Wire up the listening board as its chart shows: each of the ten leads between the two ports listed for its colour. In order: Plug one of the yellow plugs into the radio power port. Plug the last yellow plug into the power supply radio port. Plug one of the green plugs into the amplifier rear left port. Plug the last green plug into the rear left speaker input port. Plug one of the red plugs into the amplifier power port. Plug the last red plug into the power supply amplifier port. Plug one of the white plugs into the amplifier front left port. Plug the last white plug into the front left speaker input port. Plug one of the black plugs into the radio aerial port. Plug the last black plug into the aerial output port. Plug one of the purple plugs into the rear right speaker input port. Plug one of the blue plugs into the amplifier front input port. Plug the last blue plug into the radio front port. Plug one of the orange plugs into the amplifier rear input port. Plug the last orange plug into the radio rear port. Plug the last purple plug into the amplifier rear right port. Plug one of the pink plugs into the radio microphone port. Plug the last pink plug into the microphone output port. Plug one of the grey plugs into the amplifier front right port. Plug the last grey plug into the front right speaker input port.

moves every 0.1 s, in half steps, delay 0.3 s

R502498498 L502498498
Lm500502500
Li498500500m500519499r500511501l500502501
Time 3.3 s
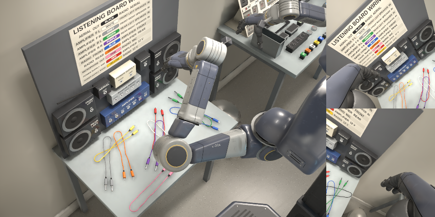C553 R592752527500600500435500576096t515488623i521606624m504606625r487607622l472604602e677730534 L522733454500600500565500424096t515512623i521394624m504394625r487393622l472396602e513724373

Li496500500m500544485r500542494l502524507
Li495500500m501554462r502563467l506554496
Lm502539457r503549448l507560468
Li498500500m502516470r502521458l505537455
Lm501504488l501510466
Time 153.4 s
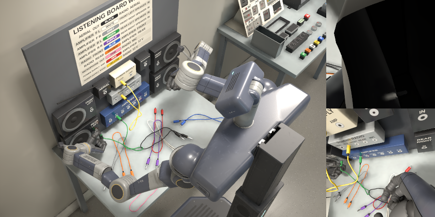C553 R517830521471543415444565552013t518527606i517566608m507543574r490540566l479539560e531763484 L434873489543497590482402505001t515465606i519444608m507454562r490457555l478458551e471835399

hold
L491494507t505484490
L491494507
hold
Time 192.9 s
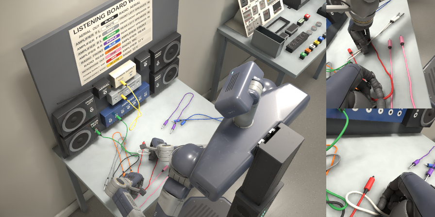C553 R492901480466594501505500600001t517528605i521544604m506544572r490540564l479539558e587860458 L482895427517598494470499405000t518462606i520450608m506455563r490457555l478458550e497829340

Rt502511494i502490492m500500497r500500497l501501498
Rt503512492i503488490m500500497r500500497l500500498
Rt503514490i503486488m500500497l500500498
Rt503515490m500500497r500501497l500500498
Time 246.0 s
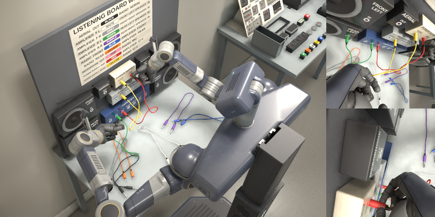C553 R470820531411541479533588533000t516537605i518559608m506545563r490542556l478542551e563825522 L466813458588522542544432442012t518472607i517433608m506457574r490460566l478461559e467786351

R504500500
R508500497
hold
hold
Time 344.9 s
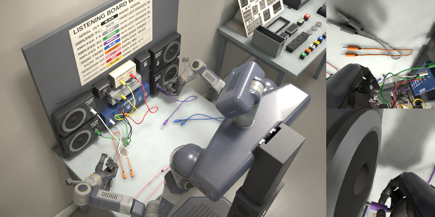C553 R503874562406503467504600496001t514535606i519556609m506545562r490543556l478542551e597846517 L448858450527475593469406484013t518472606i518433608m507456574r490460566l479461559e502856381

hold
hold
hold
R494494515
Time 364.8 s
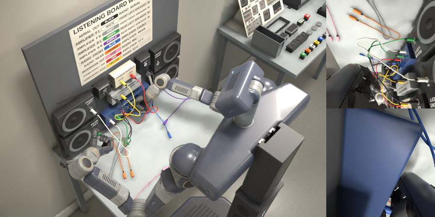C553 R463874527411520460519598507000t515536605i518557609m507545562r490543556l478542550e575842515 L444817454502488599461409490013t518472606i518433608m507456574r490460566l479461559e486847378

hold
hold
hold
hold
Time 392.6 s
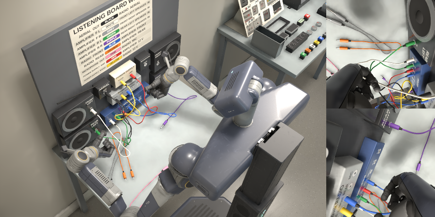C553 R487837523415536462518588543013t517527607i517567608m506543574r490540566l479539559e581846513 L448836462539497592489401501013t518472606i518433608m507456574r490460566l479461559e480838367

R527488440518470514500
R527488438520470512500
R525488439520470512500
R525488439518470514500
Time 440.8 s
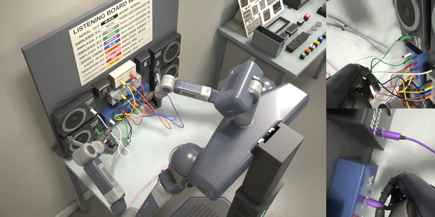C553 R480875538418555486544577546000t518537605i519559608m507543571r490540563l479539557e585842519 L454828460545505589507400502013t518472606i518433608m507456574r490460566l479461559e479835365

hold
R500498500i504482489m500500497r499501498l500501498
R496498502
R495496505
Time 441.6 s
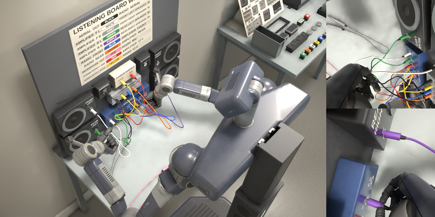C553 R480875538418555486544577546000t517537605i518559608m507543564r490541558l479541552e584842519 L454828460545505589507400502013t518472606i518433608m507456574r490460566l479461559e479835365

R495488511
R491490509
R487494508
R487496506
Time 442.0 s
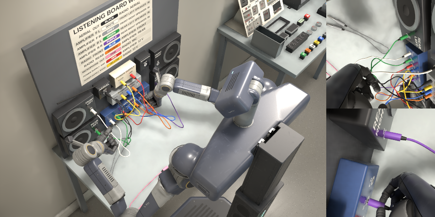C553 R480875539418556486545577545000t517537605i518559608m507545563r490542557l478542551e584841520 L454828460545505589507400502013t518472606i518433608m507456574r490460566l479461559e479835365

R487496506
R489494505
R491492509
R491490511
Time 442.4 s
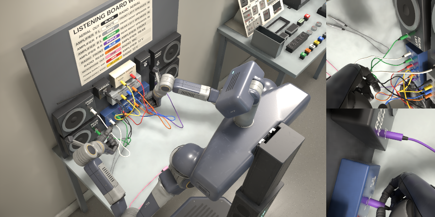C553 R479875539418556486545577545000t517538605i518559608m507545563r490542556l478542551e583841520 L454827460545505589507400502013t518472606i518433608m507456574r490460566l479461559e479835365

hold
R489490511
hold
hold
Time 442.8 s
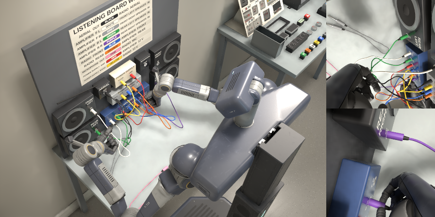C553 R479875539418556486545577545000t516538605i518559608m507545563r490542556l478542551e583841520 L454828460545505589507400502013t518472606i518433608m507456574r490460566l479461559e479835365

R495492507e499492508
R498494502
R502496498
R505496495
hold
R503496496
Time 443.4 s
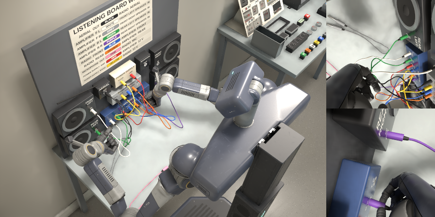C553 R479875539418556486545577545000t516537605i518559608m507545563r490542556l478542551e583840520 L454828460545505589507400502013t518472606i518433608m507456574r490460566l479461559e479835365

hold
hold
Ri504482489r500501500 L524508495501510512500
Rt502509495i503487492m500499502r500500501l501499501 L545518491503520526500
Rt500500499i500499497m500498507r500499504l501497503 L553522490504524530500
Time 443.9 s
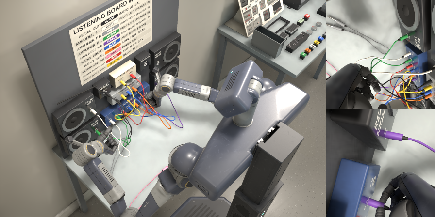C553 R479875539418555486544577546000t518537605i518559608m507545563r490542556l478542551e584841520 L453828461545505589507400502013t518472606i518433608m507456574r490460566l479461559e479835365

R504494498t499492501i499507499m500500508r500499506l501498507 L551524490504524530500e523514489
R512488499t499492501i499508500m499501507r500499505 L549526490504524530500
R526482501t500491502i499507500m499500505r500500502l500500504 L547526490504524530500
R539476505t500496500i500503500m500500502r500500502 L547528492504524530500
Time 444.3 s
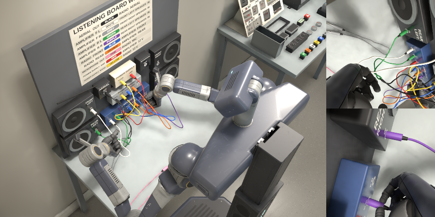C553 R480875539418555486544577546001t518536605i518560608m507543568r490542559l479540554e584841520 L463832459555512582525403498013t518472606i518433608m507456574r490460566l479461559e485839363

R549468508498500502500i500499500m500500501r500500502l500500501 L547530492504524530500
R558460511489500509500i500499500m500500501l500500501 L547530492504524530500
R566454512480498519500i500499500r500500502e561518487 L545532493502524530500
R568452512475496525500r500499501e562520480 L543534491502524530500
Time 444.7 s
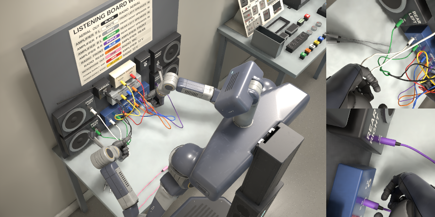C553 R485870540417555486544577546014t517527606i517568608m506544573r490541563l479539559e590843519 L473839456565524572545411489013t518472606i518433608m507456574r490460566l479461559e492844361

R568452512475496527500r500499501e555520475 L541534491504524530500
R566452512475496525500 L539536493504524530500e541514491
R566452514475494523500 L539538493504524530500e541510491
R566454514472492519500 L537540493504524530500
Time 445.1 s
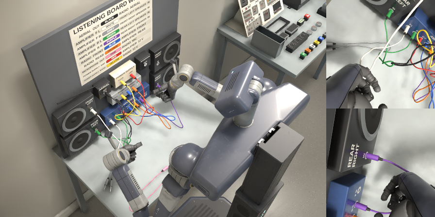C553 R497861542412542479533587536013t517527606i517567608m506544574r490541565l479539560e600846517 L481846455570536562559422479013t518472606i518433608m507456574r490460566l479461559e499847361

R566454514470490516500 L536540494502524530500
R566452514469490514500 L536542494502524530500e524482461
R568452514470488516500 L533544492504522530500e492448430
R566454512472488515500 L531544490504522530500e469432423
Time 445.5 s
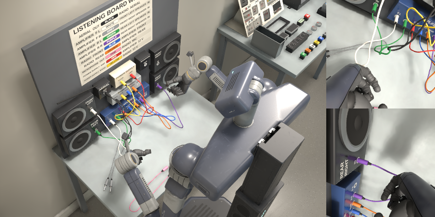C553 R513849545407519468515598516013t517527606i517567608m506544574r490540566l479539560e610849512 L491856453570552549571439463013t518472606i518433608m507456574r490460566l479461559e512851358

R558458513473490513500 L533544490503524528500e465436440
R535474508483494508500 L534544494503524528500e464442456
L532544494504522530500e462446468
L532544494504522530500e461452478
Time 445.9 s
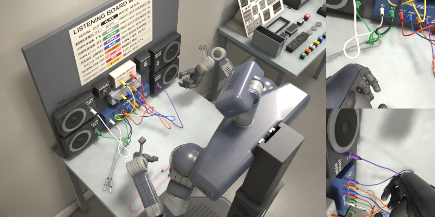C553 R526839547409503459505600497013t517527606i517567608m506544574r490540566l479539560e613847514 L497865452565565539575455451013t518472606i518433608m507456574r490460566l479461559e509842347

L529544492504524530500e463462490
L527548493503520526500e468474498
L524550495502516520500e474488503
L514532496501510512500e486496504
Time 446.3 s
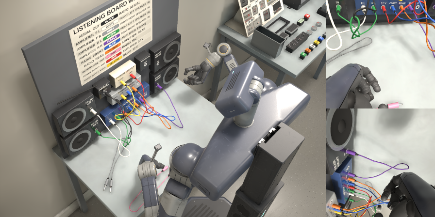C553 R531836549410496457501599489013t517527606i517567608m506544574r490540566l479539560e614846515 L503876450555578529572472437013t518472606i518433608m507456574r490460566l479461559e501830339

Le496498500
R502498498
R502498498
hold
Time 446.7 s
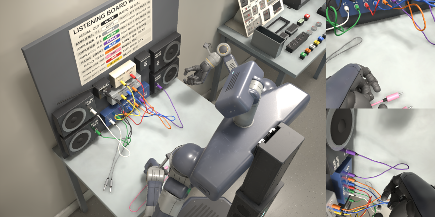C553 R531836549410496457501599489013t517527606i517567608m506544574r490540566l479539560e614846515 L508885449546585524567484428013t518472606i518433608m507456574r490460566l479461559e496826339

L502500500
hold
R502498498
hold
hold
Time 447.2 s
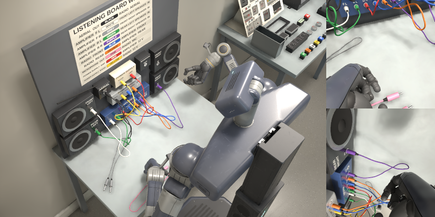C553 R531836548410497457501599489013t517527606i517567608m506544574r490540566l479539560e614846515 L508886449546585524567484428013t518472606i518433608m507456574r490460566l479461559e496826339

R500498498 L506520515502498500500e490516517
L512540529502496500500e484530534
L514544529500496500500e484530536
L510538519500496500500e489522527
L507532509e492514519
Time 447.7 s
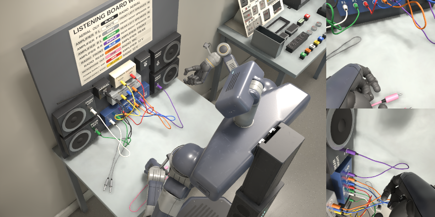C553 R531836548410497457501599489013t517527606i517567608m506544574r490540566l479539560e614846515 L508889452546585525568485428013t518472606i518433608m507456574r490460566l479461559e495828341

L504526503e493508513
L502520500e493502509
L500514500e493500507
L500506500e495500505
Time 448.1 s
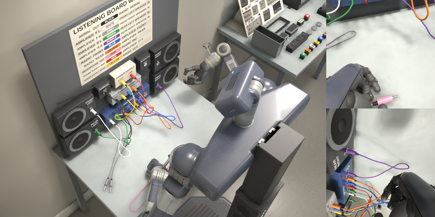C553 R530836548410497457501599489013t517527606i517567608m506544574r490540566l479539560e614846515 L510897456546585526569484430013t518472606i518433608m507456574r490460566l479461559e493833347

Le498500502
L502500498
hold
hold
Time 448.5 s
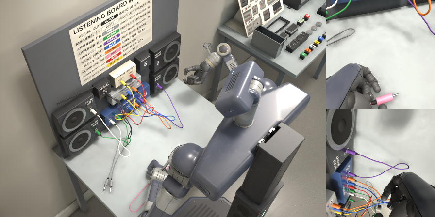C553 R530836548410497457501599489013t517527606i517567608m506544574r490540566l479539560e614846515 L510899456546585526569484430012t518472606i518434608m507456574r490460566l479461559e491833348

hold
L500502498i499501500
hold
L500502496
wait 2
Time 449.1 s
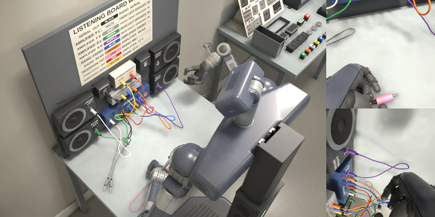C553 R530836548410497457501599489013t517527606i517567608m506544574r490540566l479539560e614846515 L510899456546585526569485430012t518472606i518434608m507456574r490460566l479461559e491833348

L500502498
Lt500495500i501505500
L500504498
Li501504500
Lt500498500i500504501
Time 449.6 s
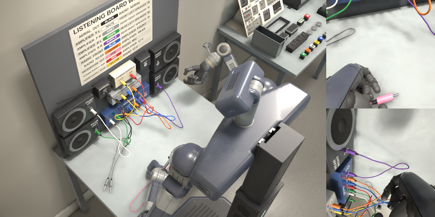C553 R531836548410497457501599489013t517527606i517567608m506544574r490540566l479539560e614846515 L510900456546585526569485430012t518472606i517435607m507456574r490460566l479461559e491833348

Lt500498500i500504500
Lt500503500i500505500
Li501505500
L502502498t500501500i500500501
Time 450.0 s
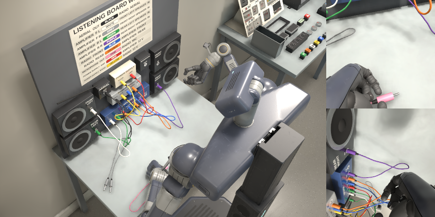C553 R531836548410497457501599489013t517527606i517567608m506544574r490540566l479539560e614846515 L510900456546585526569485430004t518467606i518441608m507456574r490460566l479461559e491833348

Lt501492497i501504497m500500499r500499499l500500499
Lt501485494i502510493m500500497r500500497l500500498
Lt502482491i503514490l501500497
L503496510m500500497r500500497
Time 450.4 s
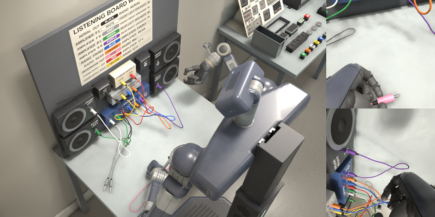C553 R531836548410497457501599489013t517527606i517567608m506544574r490540566l479539560e614846515 L510900456545585526569485430004t518469606i519444608m507456574r490460566l479461559e491833348

L506484532t501482490i503517489m500500497r500500497l501499497
L509480541500492500500t501484491i503515490m500500497r500500497e502532532
L508486533500480500500t500489494i502512493m500500497r500500497l500500498e523538525
L507494523500470500500t500492496i501509495m500500497r500500497l500500498e536538518
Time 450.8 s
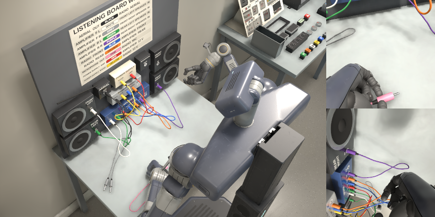C553 R531835548410497457501599489013t517527606i517567608m506544574r490540566l479539560e614846515 L510900456545585526569485430001t518466606i519444608m507456571r490460563l479461556e491833349

L506498515500464500500m500500497l500500498e529532521
L506498513500464500500m500500497r500499498l500499498e502522530
L504498514500464500500m500500497e483516540
L504498514500464500500e487518544
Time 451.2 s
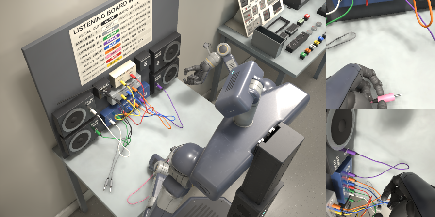C553 R531835548410497457501599489013t517527606i517567608m506544574r490540566l479539560e614846515 L511897465541585533580484442001t518466607i519444608m507456566r491460558l479460553e496842356

L504500514500462500500m500499499r499499499l500499499e505526542
L506500513500462502500e519532542
L508500513500464502500e523532544
L508498513500464500500r500498499l500499500e527530543
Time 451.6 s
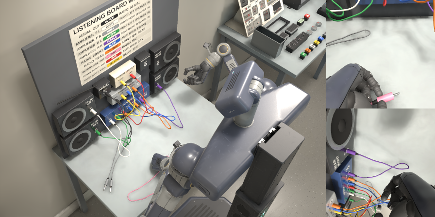C553 R530836548410497457501599489013t517527606i517567608m506544574r490540566l479539560e614846515 L511897468532585542591484463001t518466607i518444608m507456563r491459557l479460552e494845362

L506500513500464500500e532530545
L506500513500464500500e537530544
L506500513500464500500e543528543
L506500513500464500500e549526542
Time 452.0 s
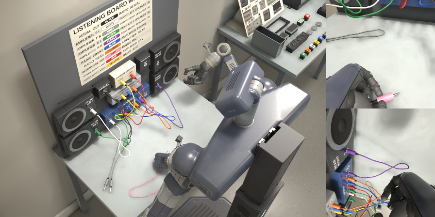C553 R531835548410497457501599489013t517527606i517567608m506544574r490540566l479539560e614846515 L512897471519585549598484490002t518466607i518444608m507455563r490458556l478458551e498852371

L504500514500464500500e557524539
L501500512500464500500e565522537
L499502510500464500500e576518533
L495502509500464502500
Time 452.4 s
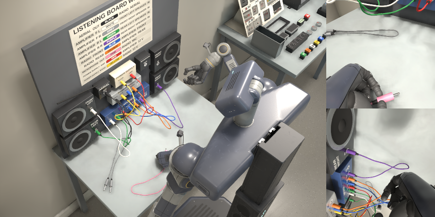C553 R531836548410497457501599489013t517527606i517567608m506544574r490540566l479539560e614846515 L512897475505585552597484517002t518466607i518444608m507455563r490457556l478458551e507858381

L489502505500464502500
L488502501500464500500
L488500497500464500500
L485500496500464500500
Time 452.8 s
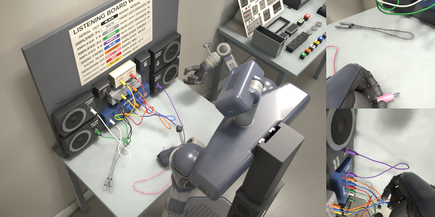C553 R531836549410496457501599489013t517527606i517567608m506544574r490540566l479539560e614846515 L511897478490585552589484543002t518466607i518444608m507455563r490457556l478458551e523862388

L485500496500464500500
L487500495502462502500
L487502495502464502500
L487502493500464500500e552480544
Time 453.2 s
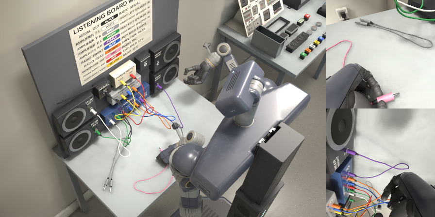C553 R531836549410496457501599489013t517527606i517567608m506544574r490540566l479539560e614846515 L508898477477585546574484566002t518466607i518444608m507455563r490457556l478458551e540861395

L487502491500464500500
L489504491500470500500
L488508487500482500500
L490506487500492500500
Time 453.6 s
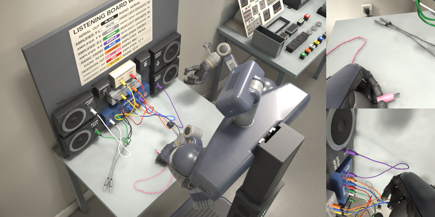C553 R531836549410496457501599489013t517527606i517567608m506544574r490540566l479539560e614846515 L505898476464585539553484583002t518466607i518444608m507455563r490457556l478458551e551858404

hold
L500500496
hold
hold
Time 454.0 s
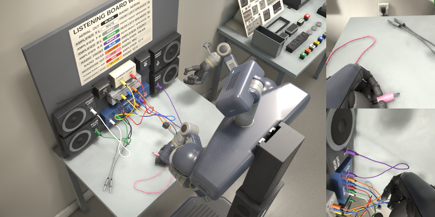C553 R531836549410496457501599489013t517527606i517567608m506544574r490540566l479539560e614846515 L502899474459585532539485591002t518466607i518444608m507455563r490457556l478458551e555856409

Lt500496498i501505498
Lt501500500i500501500
Lt500502500i500498500
Lt500504501i500497500
Lt500505501i500496500
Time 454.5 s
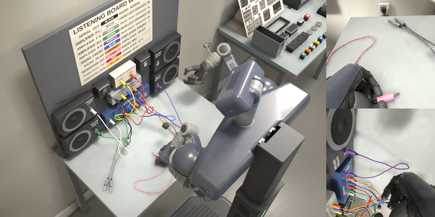C553 R531836549410496457501599489013t517527606i517567608m506544574r490540566l479539560e614846515 L502900474459585532539485591002t518466607i518444609m507455563r490457556l478458551e555856409

Lt500507500i499491499m500501503r500501502l500501501
Lt500503499m500500506r500503503l501502505
Li499493499m500500506r500502506l500501503
Li499496500m499500506r500501504l501501505
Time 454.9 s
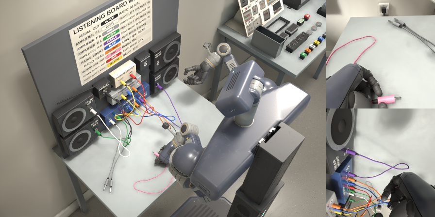C553 R531836549410496457501599489013t517527606i517567608m506544574r490540566l479539560e614846515 L502900474459585532539485591008t518471608i518440609m507455563r490457556l478458551e555856409

Lm499501505l501501504
Lt499499500m500501504r500500502
Lm500500502r500500502l500501502
Lt500499500r500500502
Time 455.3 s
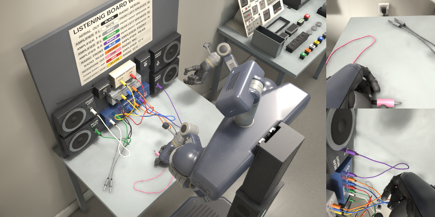C553 R531836549410496457501599489013t517527606i517567608m506544574r490540566l479539560e614846515 L502899474459585532539485591014t518473607i517433607m507456570r490460561l478460555e555856409

Li499500501r500500502l500500501
Lr500500503
Li500500501
Li500500501r500500502
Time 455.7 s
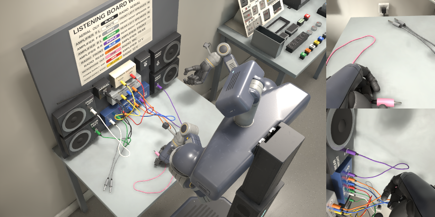C553 R531836549410496457501599489013t517527606i517567608m506544574r490540566l479539560e614846515 L502899474459585532539485591013t517472607i517432607m506456574r490460564l478461559e555856409

hold
Li500501501
L500500498
L498478498506502499500e507500491
